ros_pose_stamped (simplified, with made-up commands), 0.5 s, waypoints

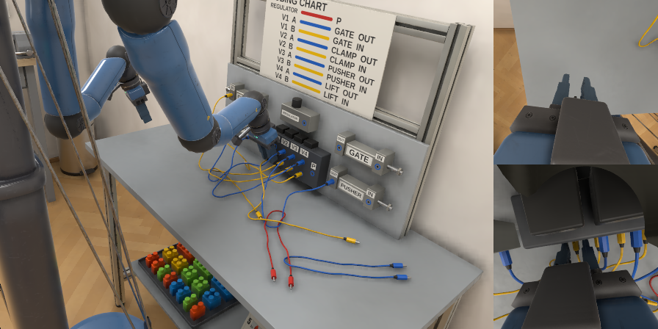R 639 11 71, 42 0 -91, 0 -100 0, 25. L 386 380 128, 34 -7 -94, -19 -98 0, 25. Base. Camera -245 -858 702, 59 65 -48, 77 -64 8
right_pose: {position: {x: 0.6387, y: 0.0111, z: 0.0709}, orientation: {x: 0.976, y: -0.001, z: 0.217, w: 0.000}}
right_gripper: {position: 0.0255}
left_pose: {position: {x: 0.3855, y: 0.3802, z: 0.1281}, orientation: {x: 0.980, y: -0.095, z: 0.175, w: 0.017}}
left_gripper: {position: 0.0255}
base: {forward: 0.0000, left: 0.0000, turn_left: 0.000}

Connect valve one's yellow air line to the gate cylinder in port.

right_pose: {position: {x: 0.6326, y: 0.0104, z: 0.0815}, orientation: {x: 0.976, y: -0.002, z: 0.217, w: 0.001}}
left_pose: {position: {x: 0.3855, y: 0.3804, z: 0.1280}, orientation: {x: 0.980, y: -0.095, z: 0.175, w: 0.017}}
